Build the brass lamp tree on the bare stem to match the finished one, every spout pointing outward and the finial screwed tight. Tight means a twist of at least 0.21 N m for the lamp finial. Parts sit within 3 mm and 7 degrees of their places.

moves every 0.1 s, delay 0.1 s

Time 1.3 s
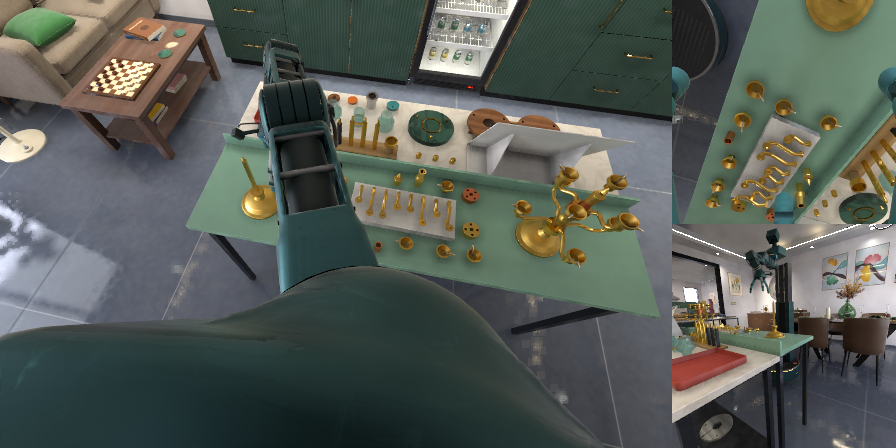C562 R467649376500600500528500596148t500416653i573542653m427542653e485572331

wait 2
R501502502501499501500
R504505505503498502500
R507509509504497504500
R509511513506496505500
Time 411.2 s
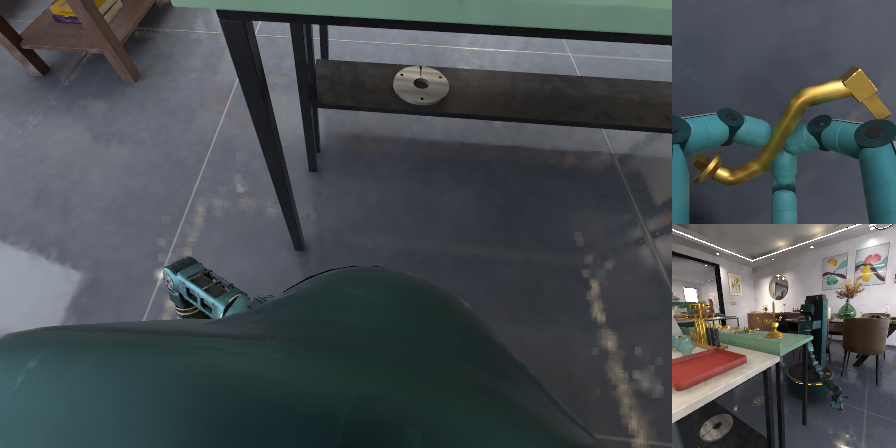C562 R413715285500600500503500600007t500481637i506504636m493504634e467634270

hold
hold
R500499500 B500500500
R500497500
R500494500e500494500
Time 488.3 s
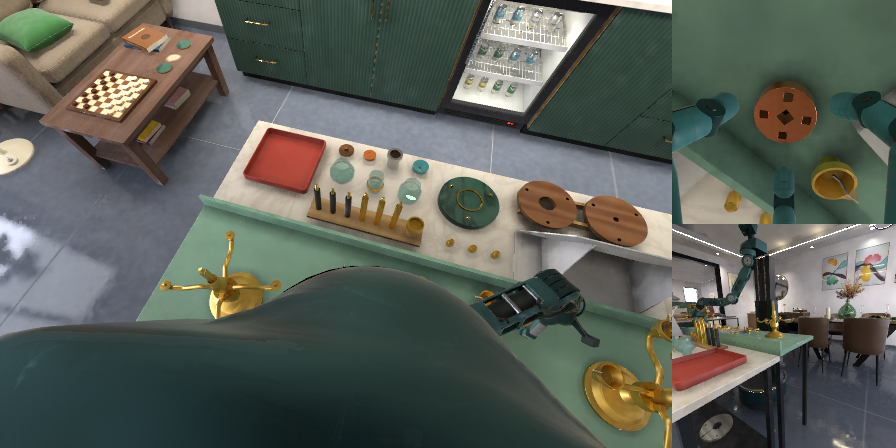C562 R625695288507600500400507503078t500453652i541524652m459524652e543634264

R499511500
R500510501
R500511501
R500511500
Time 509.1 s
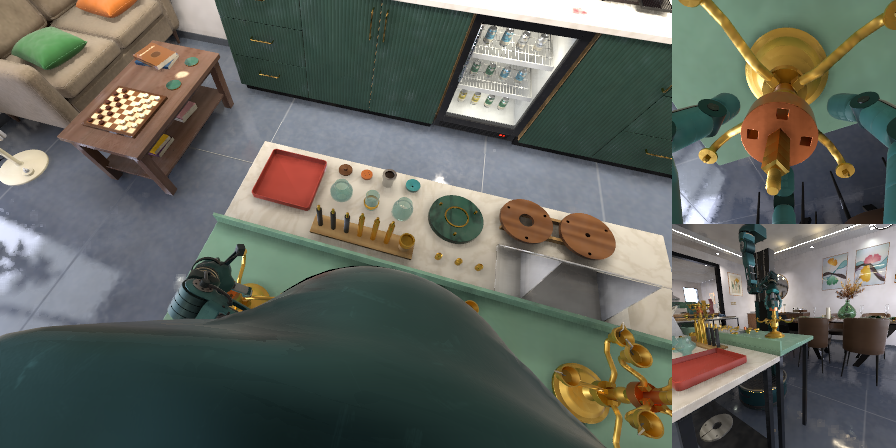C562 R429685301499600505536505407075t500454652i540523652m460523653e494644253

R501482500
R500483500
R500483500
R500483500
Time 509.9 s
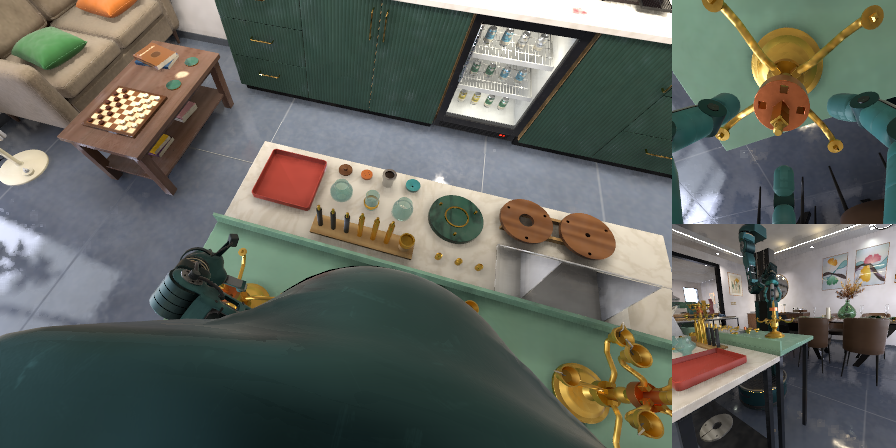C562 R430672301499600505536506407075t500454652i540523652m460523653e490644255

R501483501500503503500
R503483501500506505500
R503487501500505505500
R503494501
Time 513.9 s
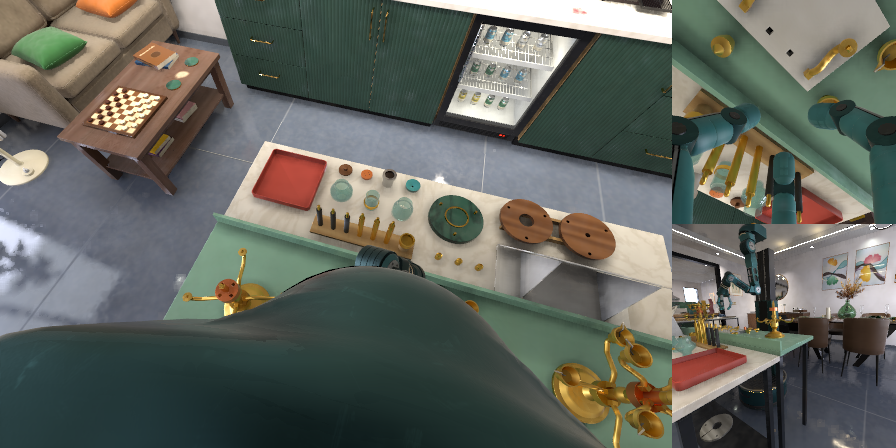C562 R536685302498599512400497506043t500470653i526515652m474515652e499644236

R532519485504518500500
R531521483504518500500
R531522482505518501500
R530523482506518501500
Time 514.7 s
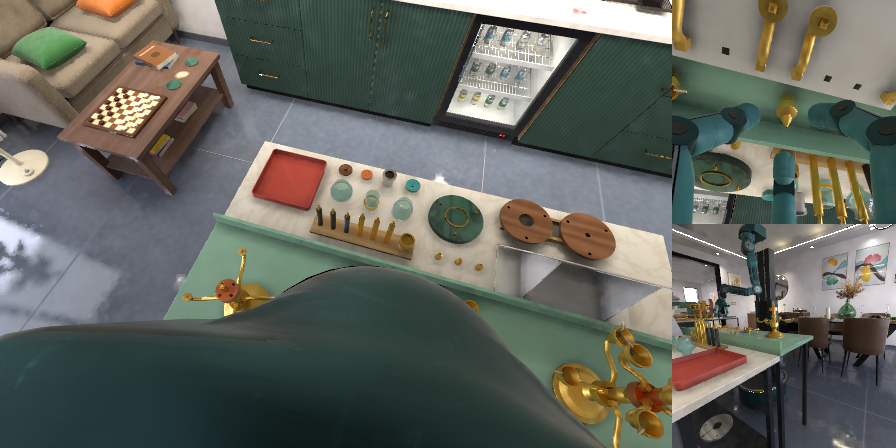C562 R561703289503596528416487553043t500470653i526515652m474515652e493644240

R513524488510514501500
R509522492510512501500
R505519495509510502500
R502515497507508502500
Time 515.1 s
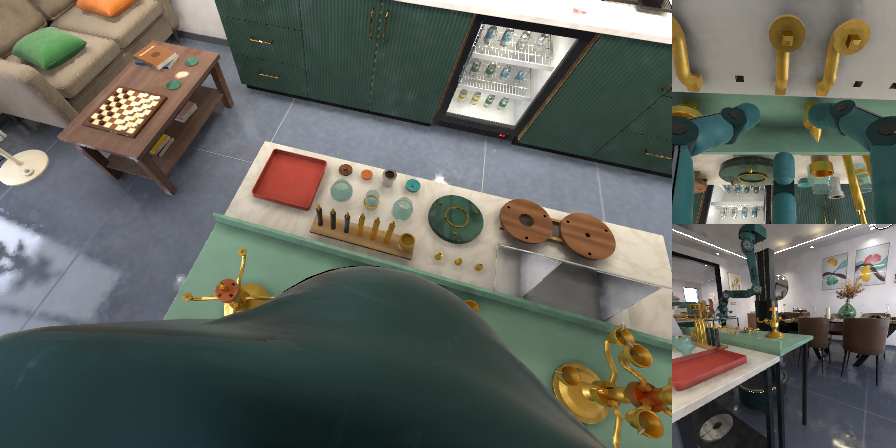C562 R566712285507591541428476565043t500470653i526515652m474515652e492644242

R500512499506506501500
R500512500
R500512499
R500508500
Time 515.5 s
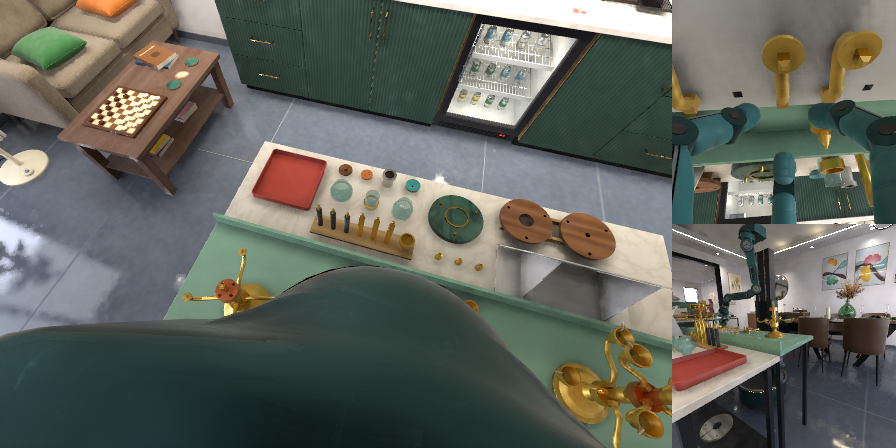C562 R566718285508588547433470568043t500470653i526515652m474515652e492644243

R500503500
hold
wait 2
Rt500507501i496498501m501500500
hold
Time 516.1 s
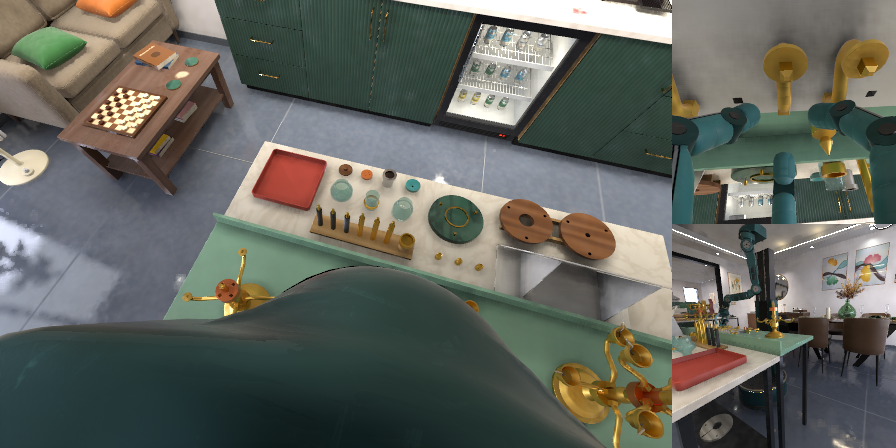C562 R566719285509588547433471568043t500470653i526515652m474515652e492644243

Rt500509500i496497501
Rt500507499i494497500
Ri494496499
Ri494497499
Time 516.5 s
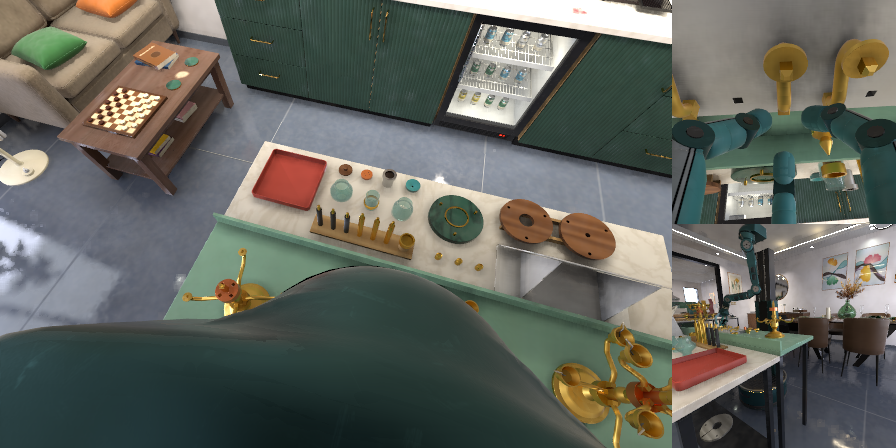C562 R566719285509588547433471568031t500481653i520512653m475515652e492644243

hold
hold
hold
R500502500
R500504500
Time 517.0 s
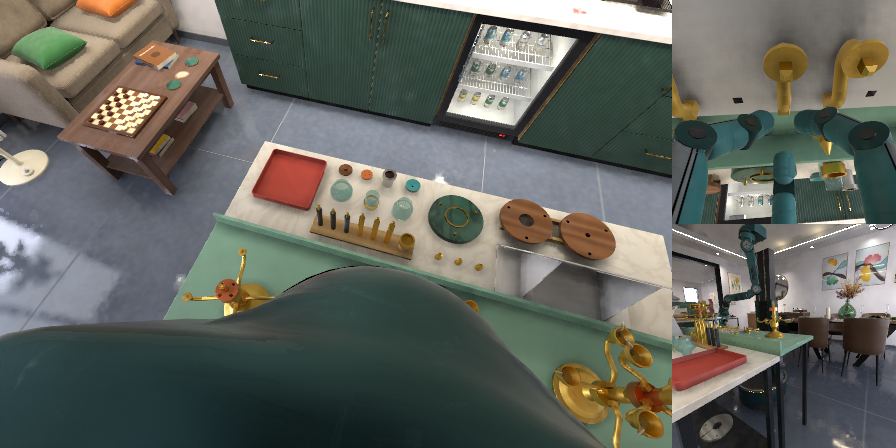C562 R566719285509588547433471568027t500482653i516509653m475515652e492644243

R500506501500501500500
R500506501
R499507501
R499507501
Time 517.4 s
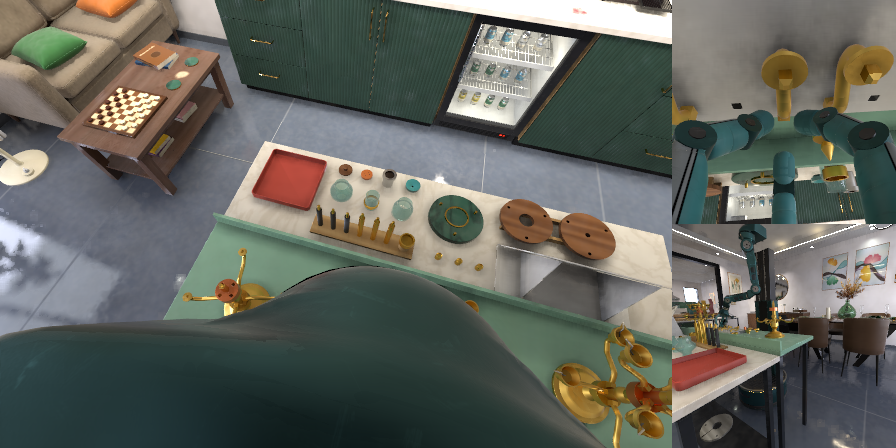C562 R566721285509588547433471568026t500482653i515509653m475515652e493644244

R499505501
R499504501
hold
hold
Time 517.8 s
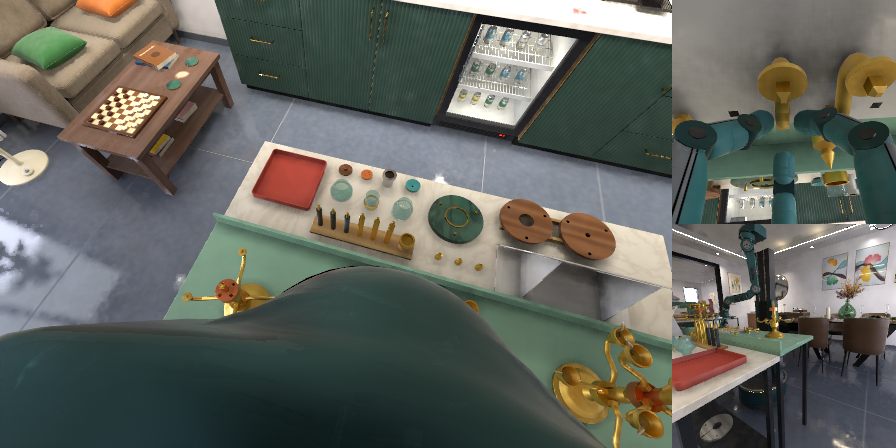C562 R566724285509588547433471568026t500482653i515509653m475515652e493644244

hold
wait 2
R501502500
R502503499
R502504499
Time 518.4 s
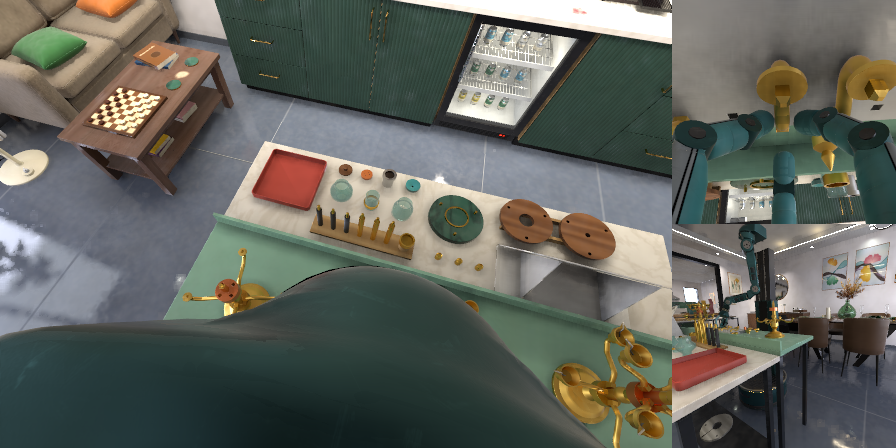C562 R566724286509588546433471568026t500482653i515509653m475515652e494644244

R500504500
R500504501
R500504501
R500504500
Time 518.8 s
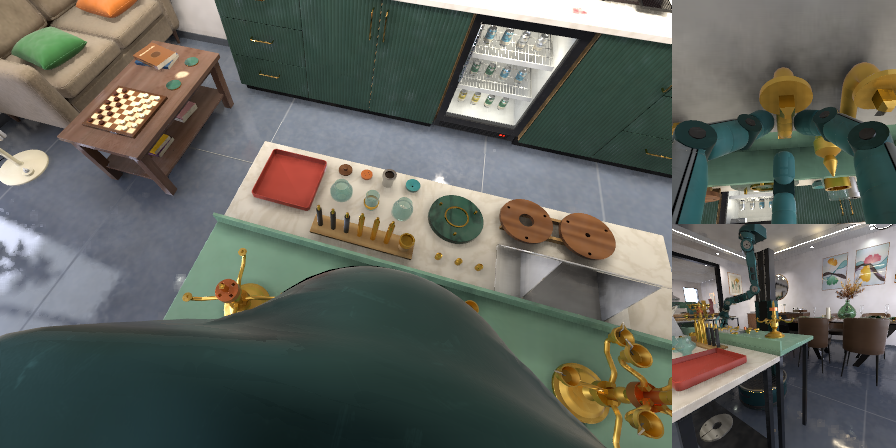C562 R566726285509588547433471568026t500482653i515509653m475515652e494644244

R500503500
R500502500
hold
hold
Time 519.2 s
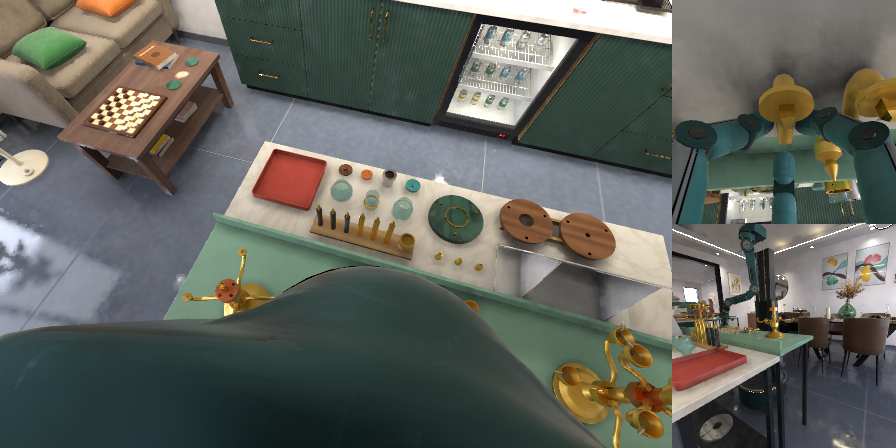C562 R566727286509588547433471568026t500482653i515509653m475515652e495644244

hold
Rt500503500i497499500
hold
Rt500503500
Rt500503500i497499500
Rt500503500
Rt500503500i497499500
Rt500504500
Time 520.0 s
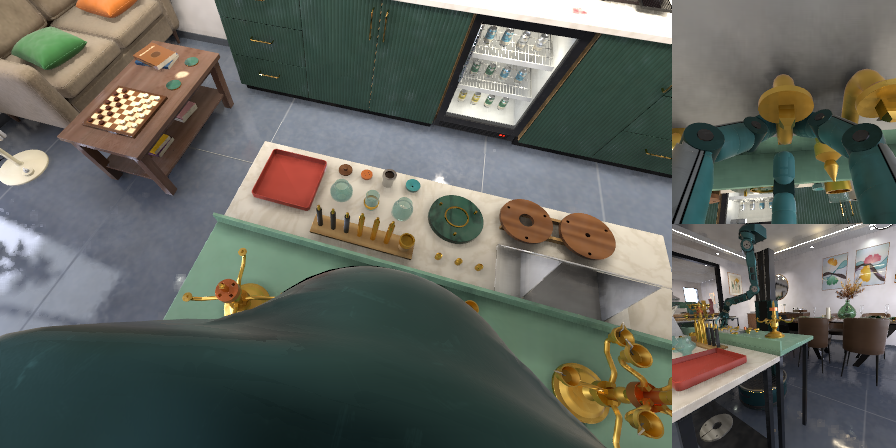C562 R566727285509588546433471568020t500487653i512507653m475515652e495644244

Ri497498500
Rt500504500
Rt500505499
Rt500506499i497498500
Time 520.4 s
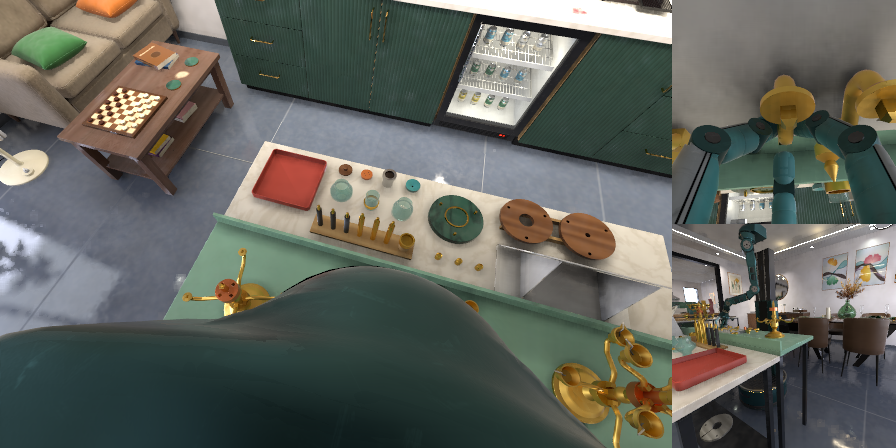C562 R566727285509588546433471568018t500489654i511507654m475515652e495644245

Rt500507497
Rt500506496i496497498
R500500500501500500500
R500499500503500500500
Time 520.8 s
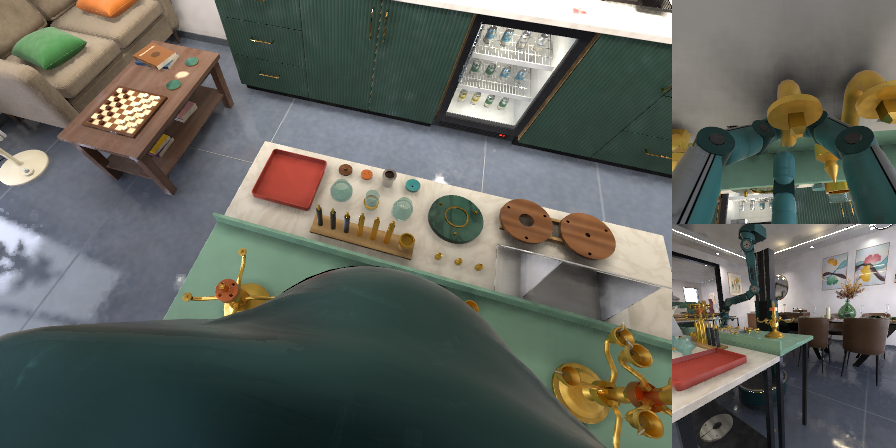C562 R566727285509588547433471568016t500493652i511506655m475515652e495644245

R500499499504500501500
R499499499504500501500
R499500499505501501500
R499500499506501501500
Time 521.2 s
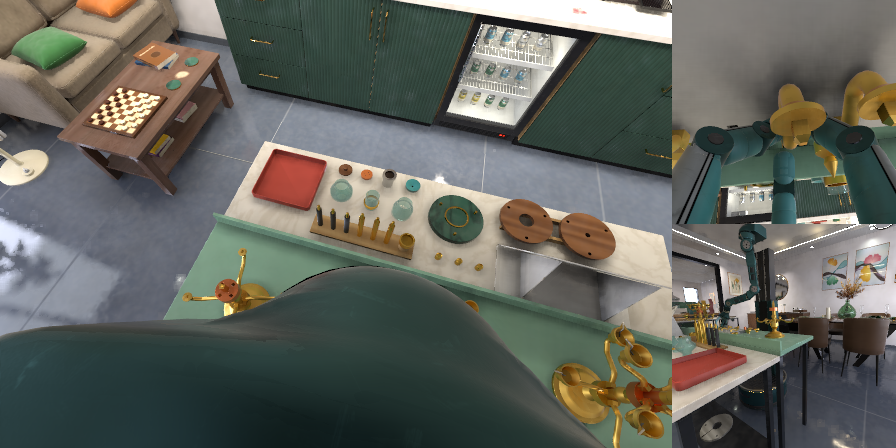C562 R566727285508585552434466567015t500493652i511506654m475515652e494644245

R499500499506500501500
R499500499506500501500
R498500499506501501500
R498500499505501501500
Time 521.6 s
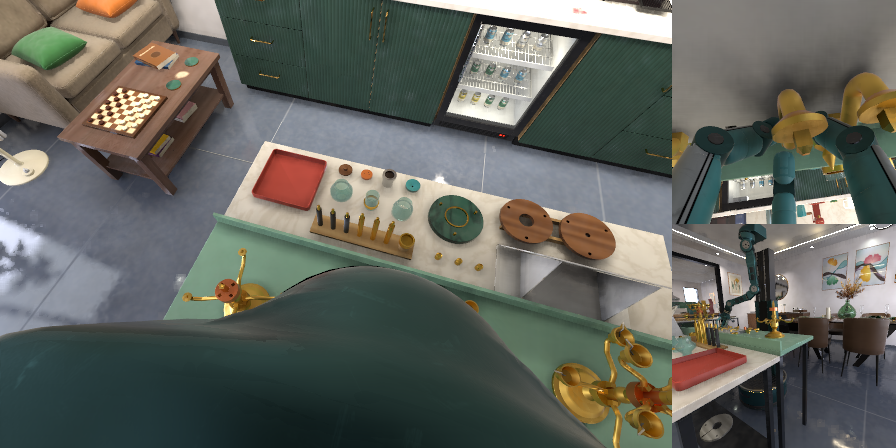C562 R566727285507581558435460564015t500494651i511506654m475515652e493644245

R499499500505501500500
R499499500504500500500
R499500499504500500500
R499500500503500501500
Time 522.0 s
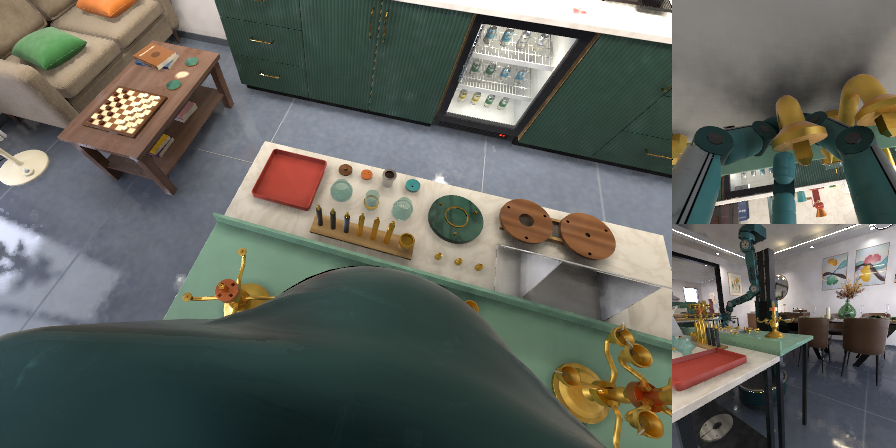C562 R566727285508577564435455562015t500493652i510506654m475515652e493644246

hold
hold
hold
hold
hold
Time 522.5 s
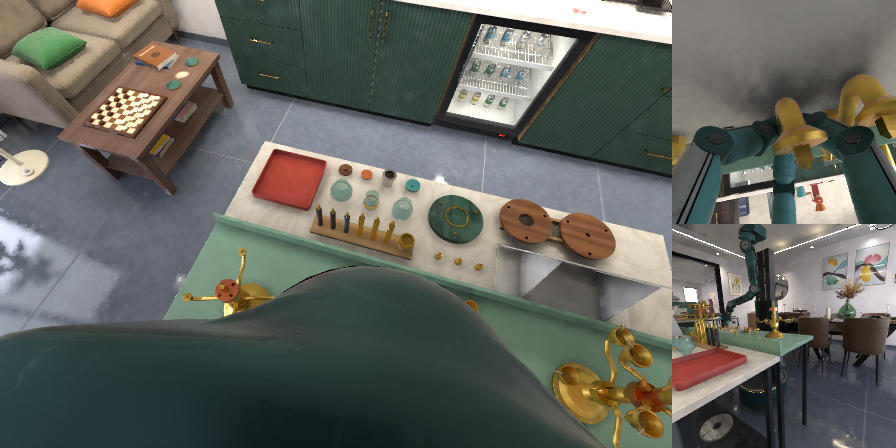C562 R566727285507576565436453561015t500493652i510506654m475515652e493644246

R499500500500499499500
R499500500500498499500
R500500500500497499500
R501499501500496499500
R501499501500495499500
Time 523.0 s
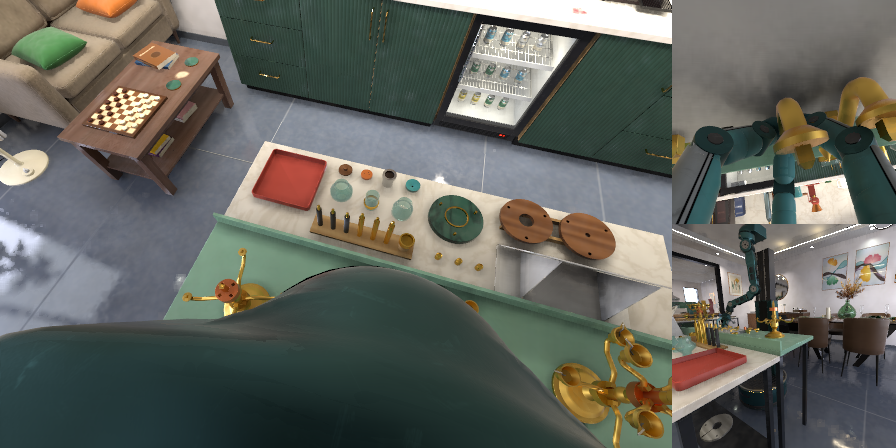C562 R566727285506575565434454559014t500493652i510505654m475515652e493644246

R501499500499495499500
R500499500499495499500
R500500500500495499500
R500500500500496499500
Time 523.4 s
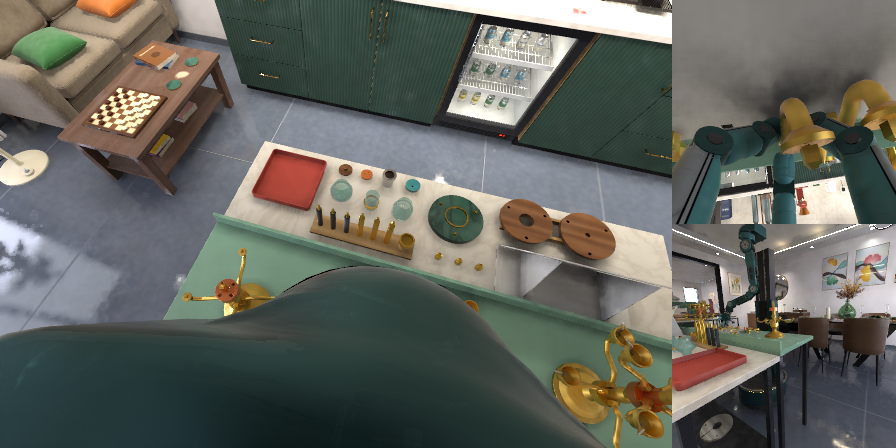C562 R566727285503576565429455555014t500493652i510506654m475515652e494644247

R500500500500497499500
hold
hold
hold
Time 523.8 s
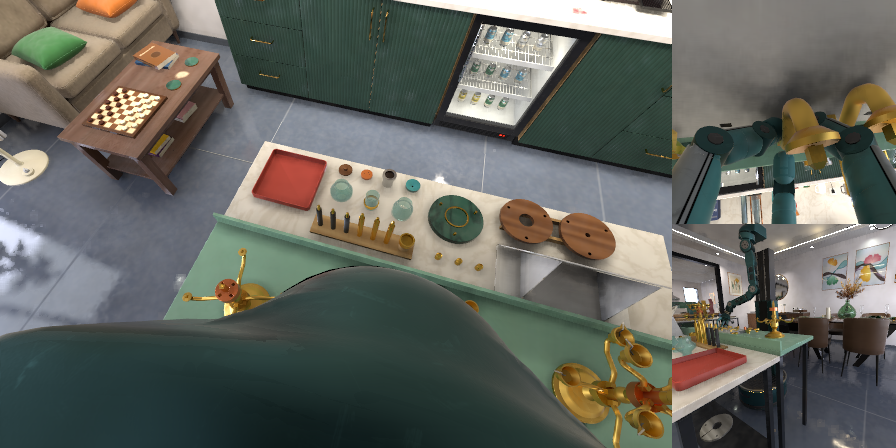C562 R566727285501576565426456552014t500493651i510506654m475515652e495645247

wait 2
Rt500497502i496498498m503499501
Rt500496502i494497497
Rt500495502
Ri495497497m503498500
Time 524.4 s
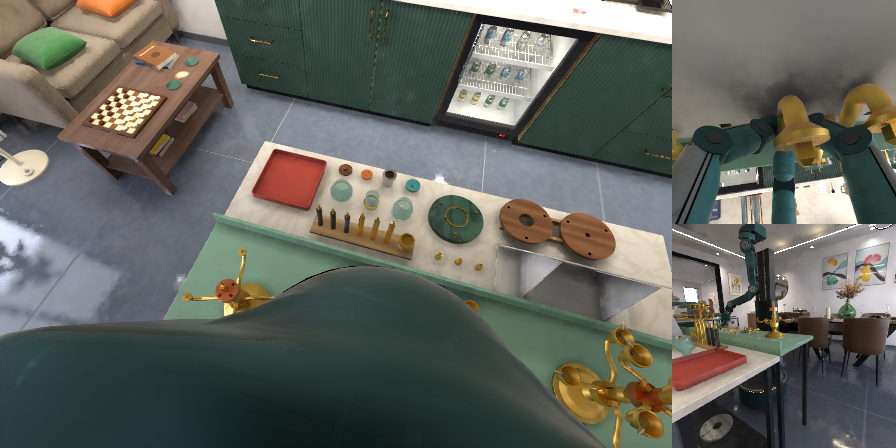C562 R566727285501576565427456552014t500490653i507504652m477513653e495645247

Rt500501499m504498500
Rt500504498i497498499m504498500
Rt500507496i498499499m504498499
Rt500509496i499500500m504498499
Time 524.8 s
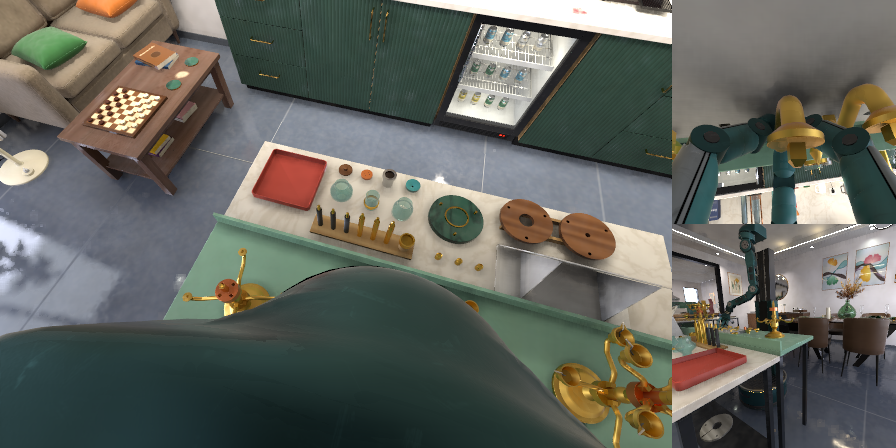C562 R566727285501576565426456552010t500490653i506503652m480511654e495645247

Ri501500500m506497498
Ri501501501m506497498
hold
hold
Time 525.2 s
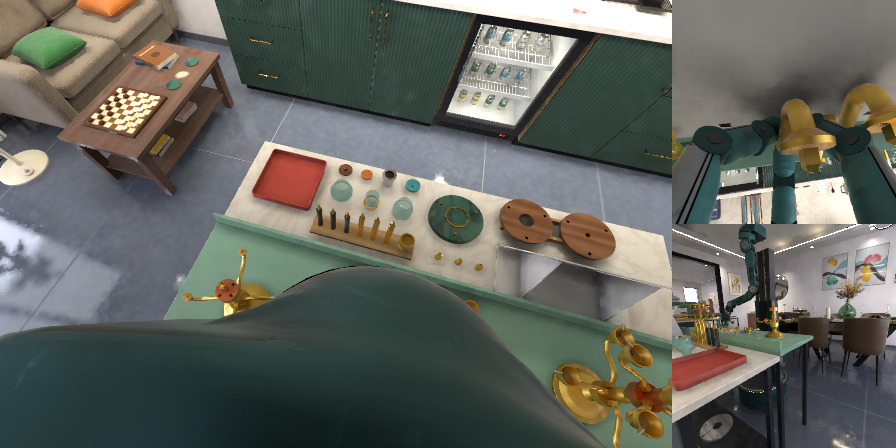C562 R566727285501576565426456552009t500492652i508504653m481511653e495645247

R500498500t500505498i499500499
R500496500499500500500
R500495500498500501500
R501494501498500501500
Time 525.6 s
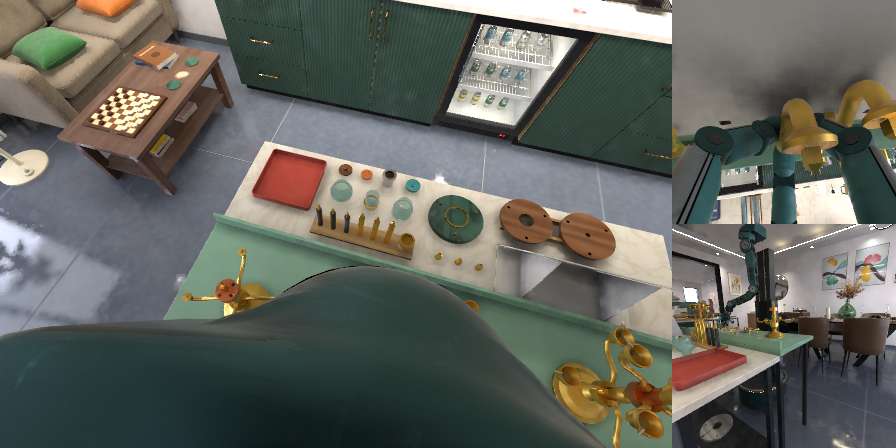C562 R566726285501576565427457552009t500493652i508505653m481511653e495645247

R501494501
R500493500
R500493499
R500493499
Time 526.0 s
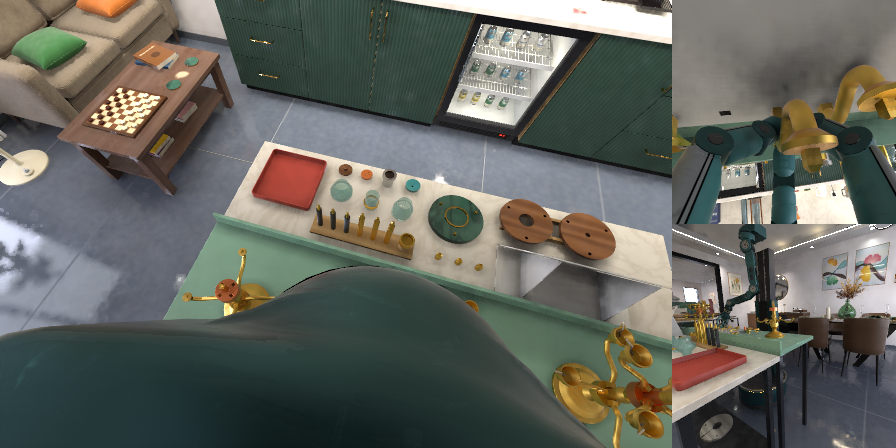C562 R566724285500577563427457553009t500493652i508505653m481511653e494644247

R500494500
R499495500
R500497500
hold
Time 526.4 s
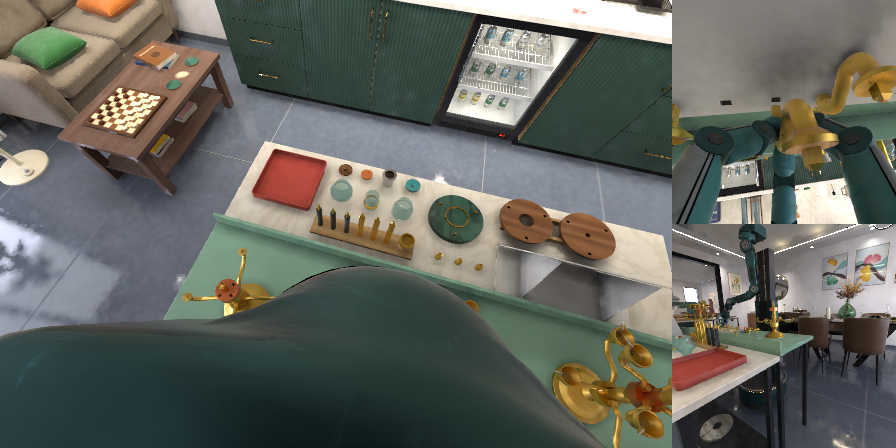C562 R566722285500577563427457553009t500493652i508505653m481511653e493644246

hold
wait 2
Rt500498501i498499500m500500499
Rt500497501
Ri497498499
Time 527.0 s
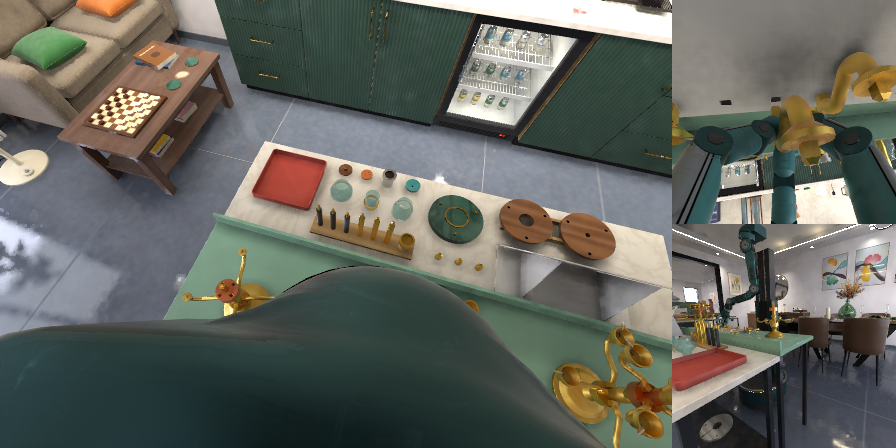C562 R566722285500577564427457553011t500491653i508505653m481511653e493644246

Rt500500499i496498498
Rt500504498
Rt500507497
hold
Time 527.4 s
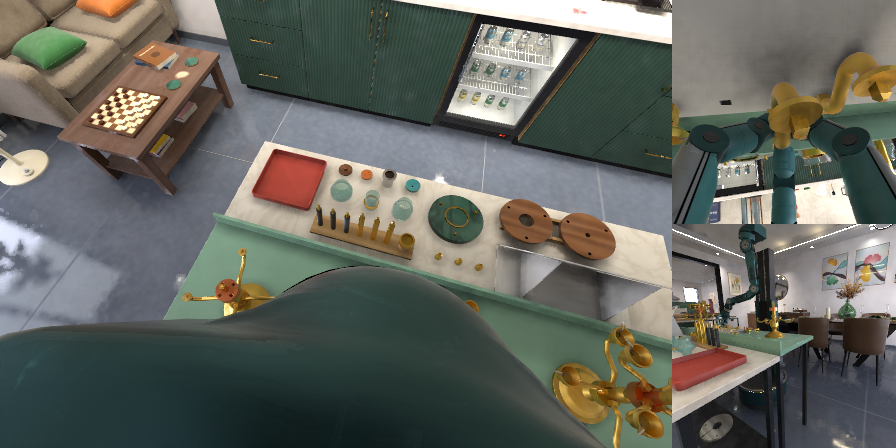C562 R566722285500577564427457553011t500489653i507504653m481511653e493644246

hold
Rt500503499i500500499
Rt500504499
Rt500505498i501500499
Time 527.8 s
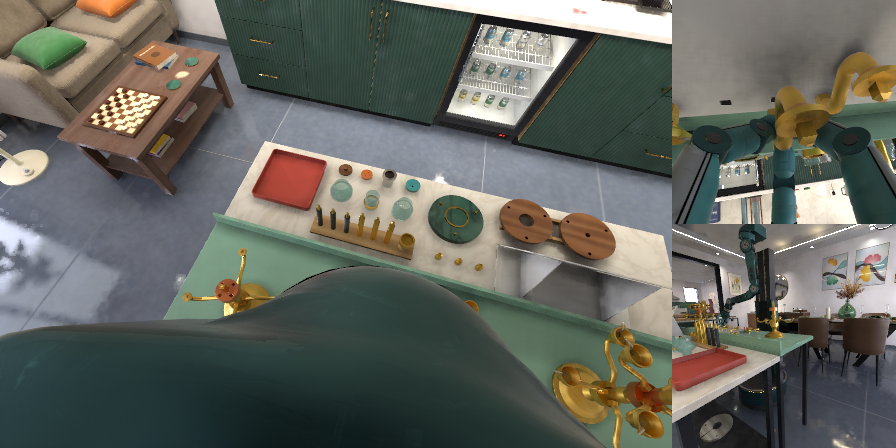C562 R566722285500577564427457553011t500490653i508505653m480511653e493644246

Rt500506498i499500499
Rt500506497i497498498m503498500
Ri496498498m503499500
Ri496498499
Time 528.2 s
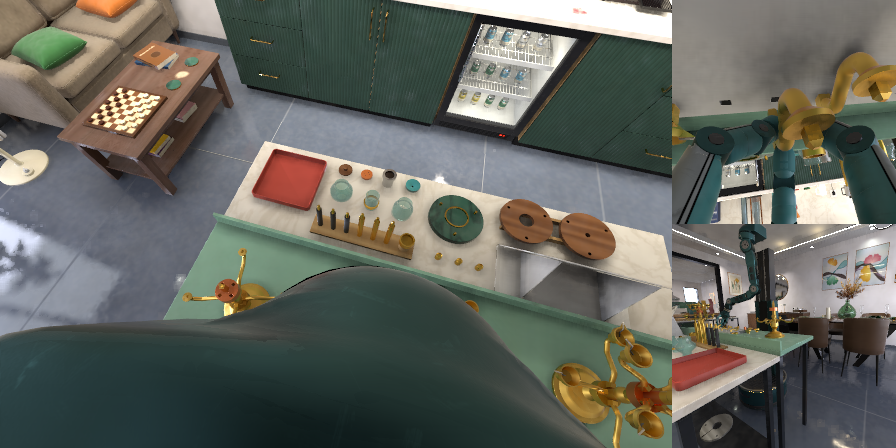C562 R566722285500577564427457553011t500492653i509505653m480511653e493644246

Rt500503497i497498500m503498500
Rt500502497
Rt500501498i496498499
hold
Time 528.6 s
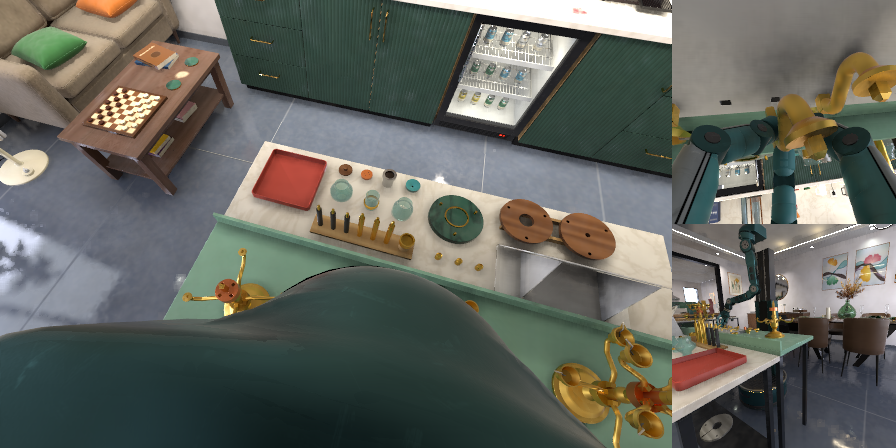C562 R566722285500577564427457553010t500491652i508505654m481511654e493644246

hold
hold
hold
R500496500
R500493500499501500500
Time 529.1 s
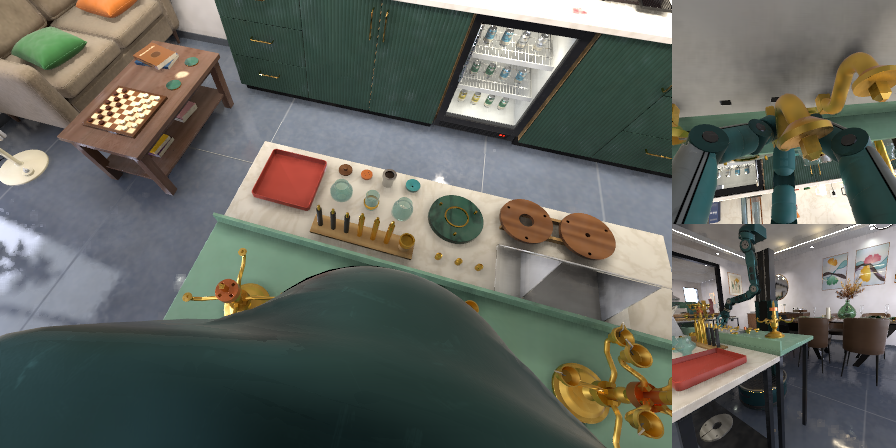C562 R566722285500577564427457553010t500490652i507504654m481511654e493644246

R500492500
R500492500
R500491500500500501500
R500489501499501501500
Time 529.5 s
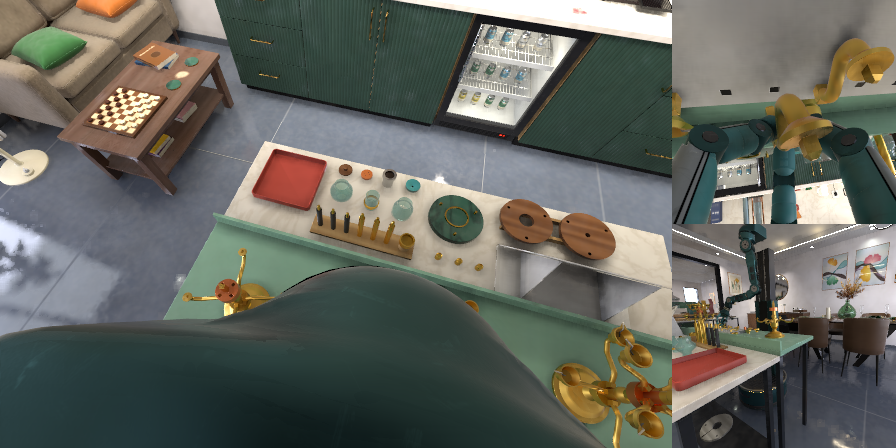C562 R566718285501578563427457554010t500490652i507504654m481511654e492644246

R500487501499502501500
R499487500499503501500
R499490501499504502500
R498494501499505502500
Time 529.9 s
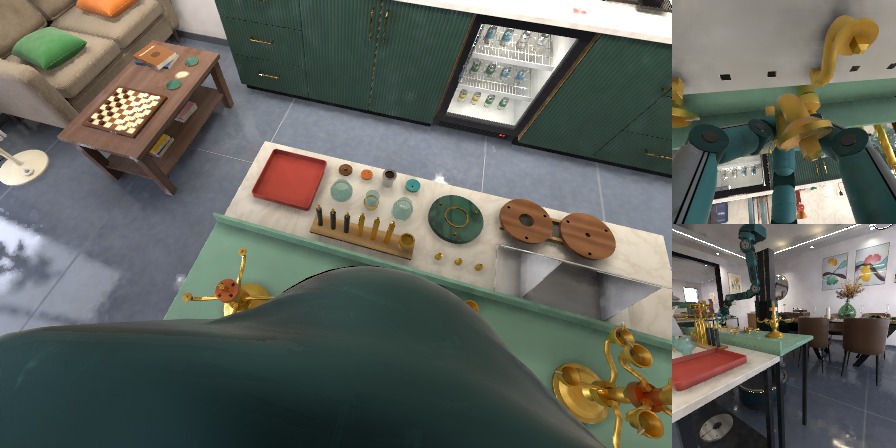C562 R566714285501579562430457557010t500490652i507504654m481511654e490644246

R497497503499506503500
R496499503499506503500
R496499504499507503500
R495499504499507502500
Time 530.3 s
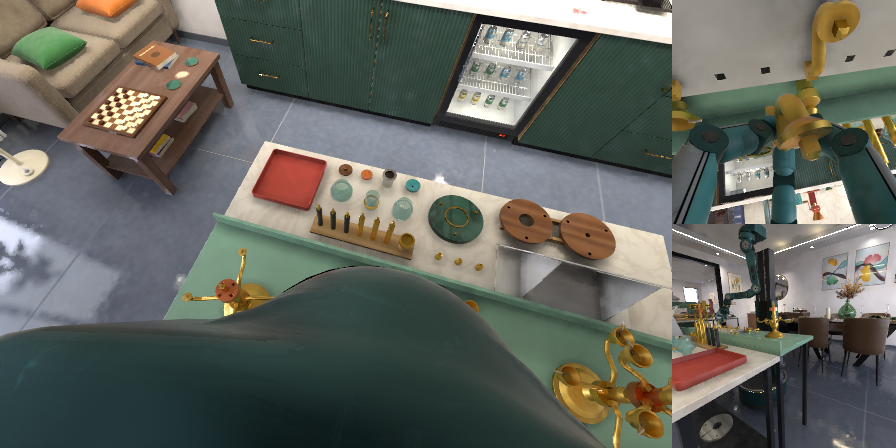C562 R565713286504580560437455563010t500490652i507504654m481511654e490644245

R495499504499507502500
R495500504499507502500
R495500504500507502500
R494499504500507502500
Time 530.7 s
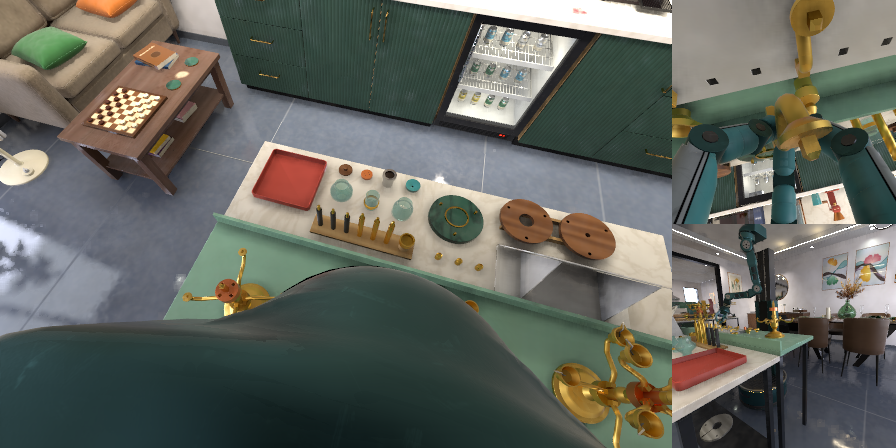C562 R563713288508581559445454570010t500490652i507504654m481511654e489644243

R494499503499507502500
R494499504499507502500
R494500504499507502500
R493499505500507502500
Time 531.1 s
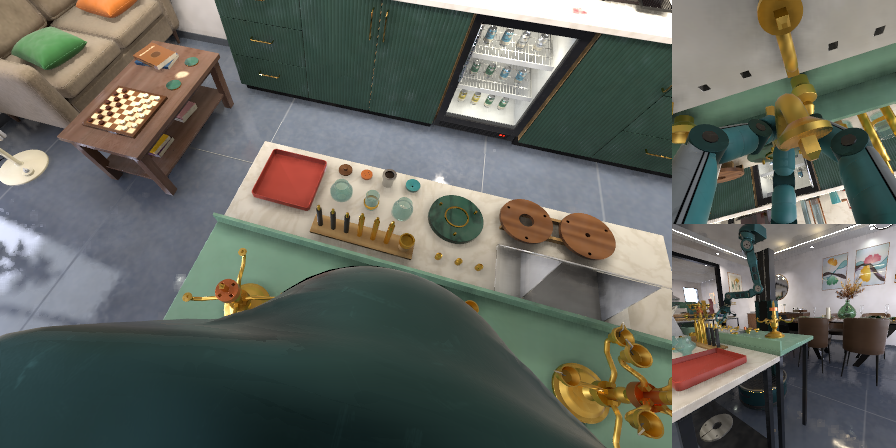C562 R560712290511581557454454576010t500490652i507504654m481511654e488643241

R493499505500507502500
R494499505500507502500
R494499505499507502500
R493499505499507502500
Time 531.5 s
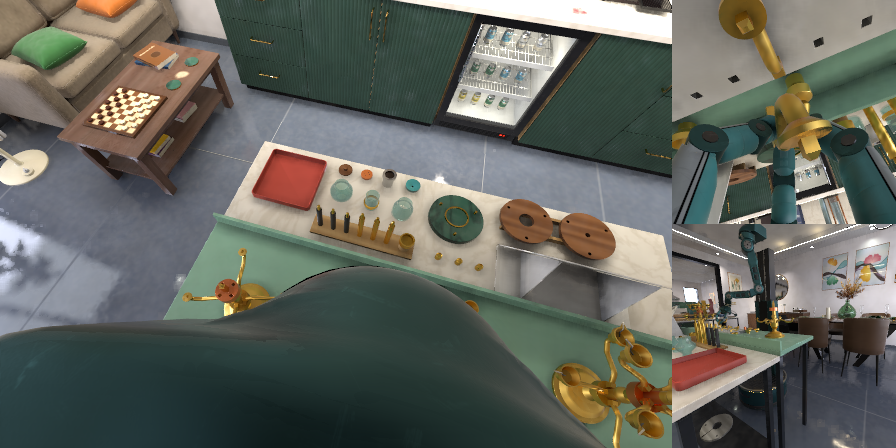C562 R558712292515582555463453580010t500490652i507504654m481511654e488643239

R493499505500507502500
R493500505500507502500
R492500505500507502500
R492500505499507502500
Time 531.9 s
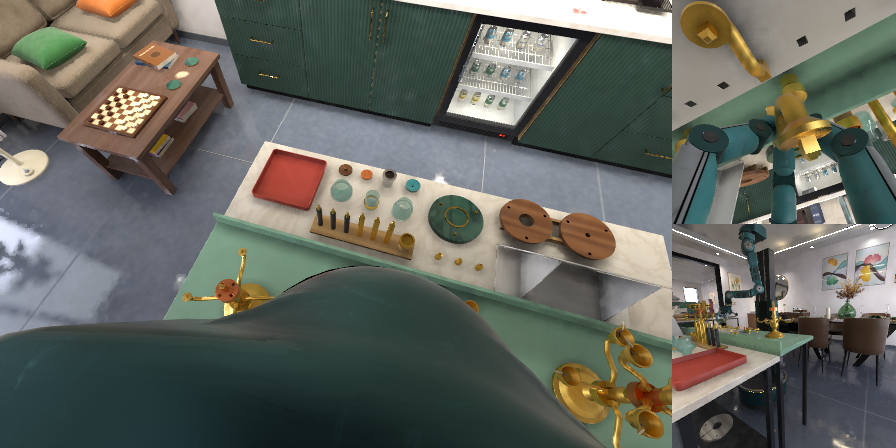C562 R555712294519583553473453584010t500490652i507504654m481511654e489643237

R492500505499507502500
R493499505500507502500
R492499505500507502500
R492500505500507502500
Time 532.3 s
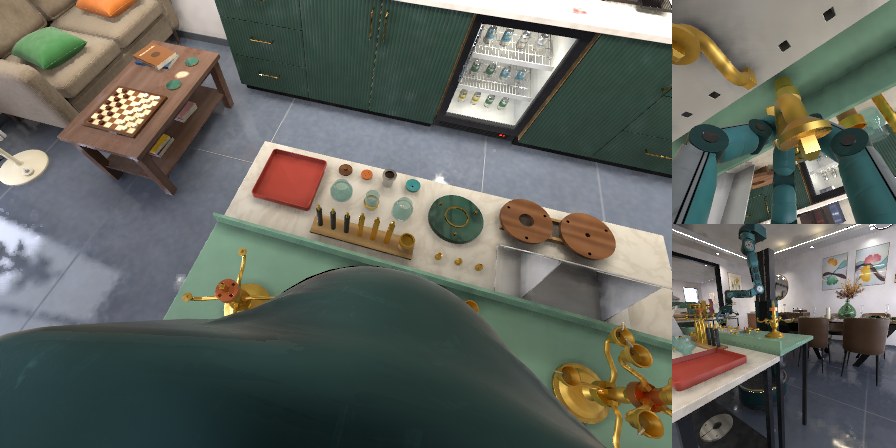C562 R552712296522584550483453586010t500490652i507504653m481511654e490643236

R492500506499507502500
R492499505499507501500
R493499505500506501500
R494499503500505501500
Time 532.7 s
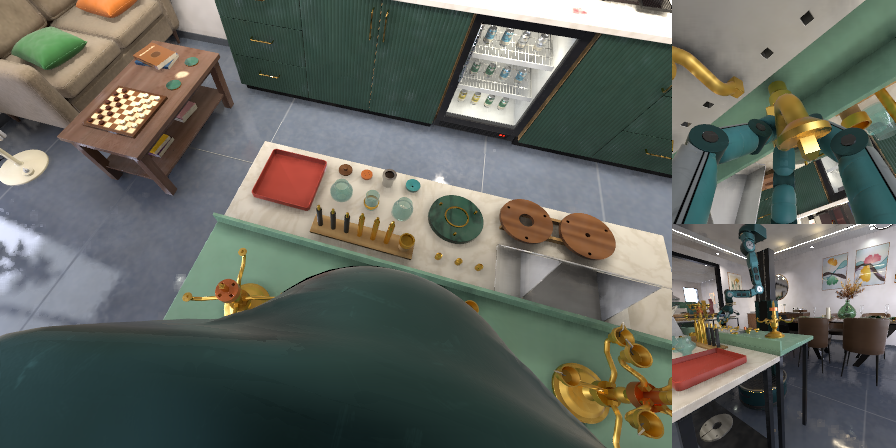C562 R549712298526584547492453588010t500490652i507504653m481511654e492643235

R494499503500504501500
R494499503500504501500
R495500503500503501500
R497500503500502501500
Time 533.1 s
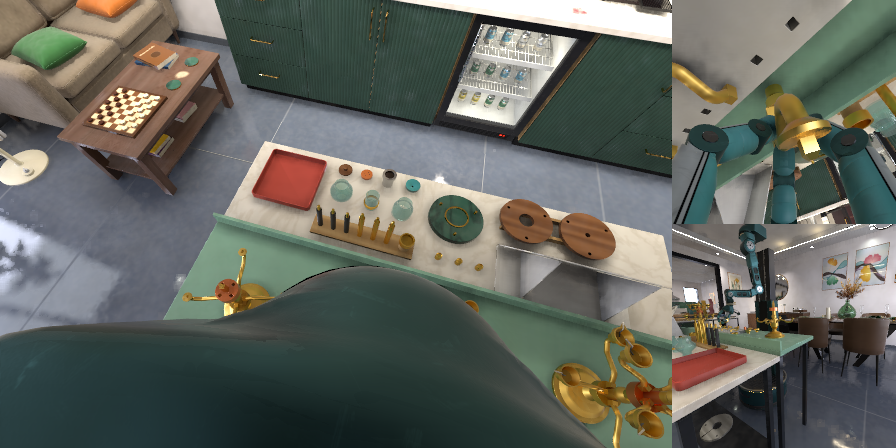C562 R547712299528585545499453588010t500490652i507504653m481511654e493643235

R497500502499502501500
R497499502499503500500
R498499501500502500500
hold
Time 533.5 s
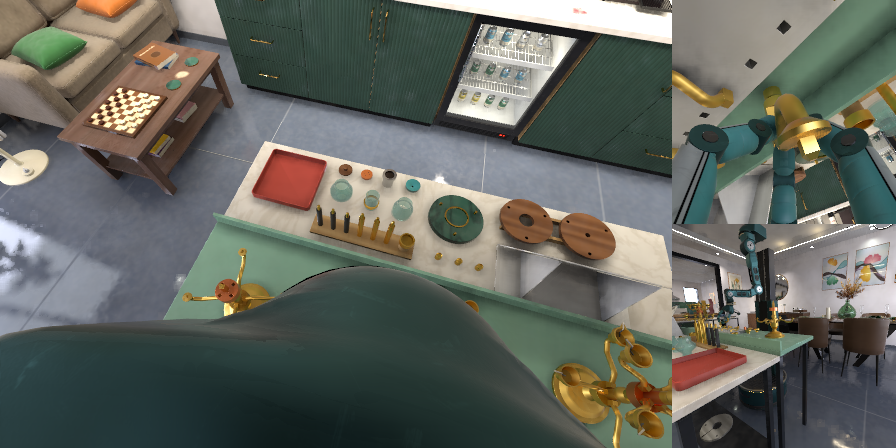C562 R545712300529585543502454589010t500490652i507504653m481511654e495643235

hold
hold
R498500501500501500500
R496500501500502500500
R495500502499502500500
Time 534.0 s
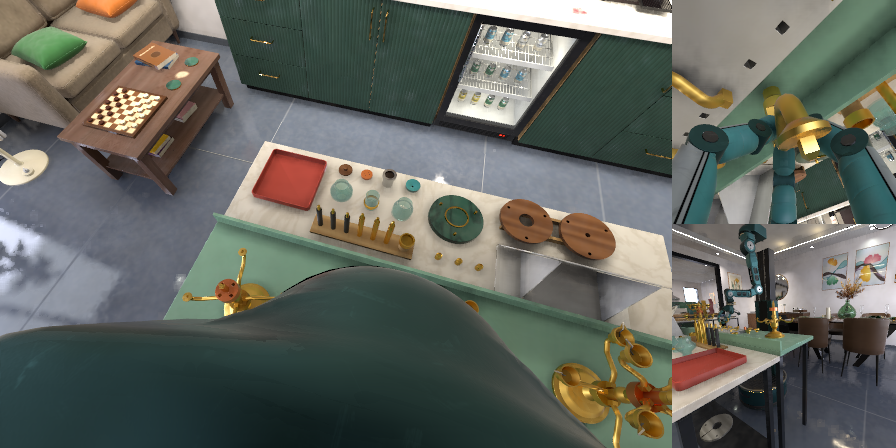C562 R545712300529585544503454589010t500490652i507504653m481511654e495643235

R496500502499502500500
R496500502500503500500
R494500502500504501500
R492499503500504501500
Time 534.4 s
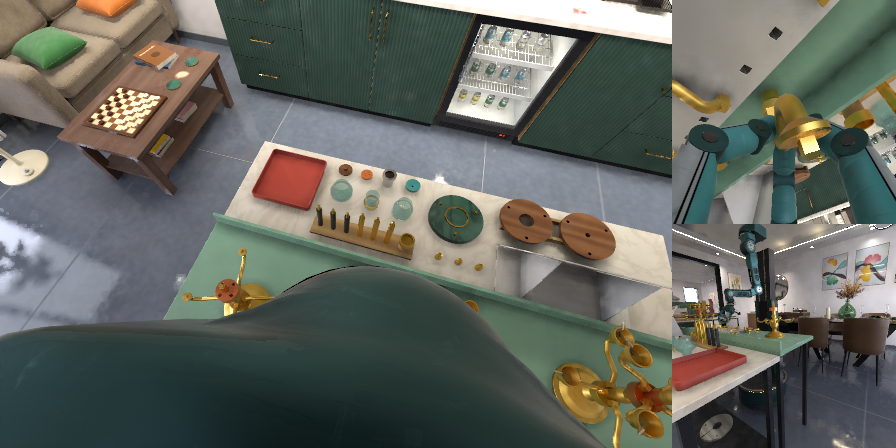C562 R543712301531585542506454589010t500490652i507504653m481511654e496644235

R491499504500504500500
R489500505499505500500
R487500506499506500500
R484500506500507499500
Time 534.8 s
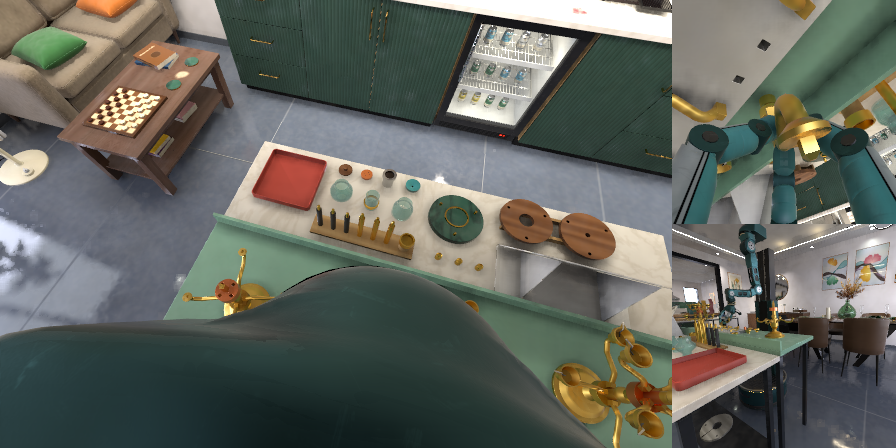C562 R540712302533586539511455588010t500490652i507504653m481511654e497644235

R482500506500507499500
R481500506500506499500
R480500507501506499500
R480501507500506499500
